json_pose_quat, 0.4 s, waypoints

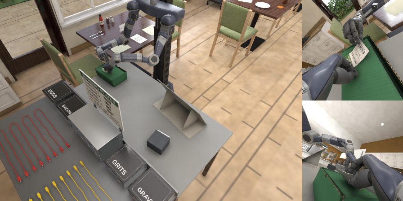R 518 -118 897, 22 87 -44, 27 38 88, 11, tips 15 34 125, 24 60 126, 6 60 125, -10 40 66, -22 39 59. L 576 -16 875, 1 -1 -100, -19 98 -1, 0, tips 14 -55 119, 23 -47 124, 5 -40 119, -10 -43 56, -22 -42 51. Base. Camera 1334 1194 2035, -49 -45 -75, -68 73 0
{"right": {"position": [0.518, -0.118, 0.897], "rotation": [0.021, 0.179, 0.830, 0.528], "gripper": 0.011, "thumb": [0.015, 0.034, 0.125], "index": [0.024, 0.060, 0.126], "middle": [0.006, 0.060, 0.125], "ring": [-0.010, 0.040, 0.066], "little": [-0.022, 0.039, 0.059]}, "left": {"position": [0.576, -0.016, 0.875], "rotation": [0.003, -0.093, 0.996, -0.005], "gripper": 0.000, "thumb": [0.014, -0.055, 0.119], "index": [0.023, -0.047, 0.124], "middle": [0.005, -0.040, 0.119], "ring": [-0.010, -0.043, 0.056], "little": [-0.022, -0.042, 0.051]}, "base": [0.000, 0.000, 0.000]}

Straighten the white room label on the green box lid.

{"right": {"position": [0.524, -0.117, 0.905], "rotation": [0.002, 0.205, 0.823, 0.530], "gripper": 0.000, "thumb": [0.015, 0.042, 0.125], "index": [0.024, 0.051, 0.126], "middle": [0.006, 0.052, 0.126]}, "left": {"position": [0.576, -0.014, 0.868], "rotation": [0.004, -0.094, 0.996, -0.004], "thumb": [0.019, -0.075, 0.106], "index": [0.019, -0.034, 0.117], "middle": [0.005, -0.035, 0.116], "little": [-0.021, -0.041, 0.051]}}
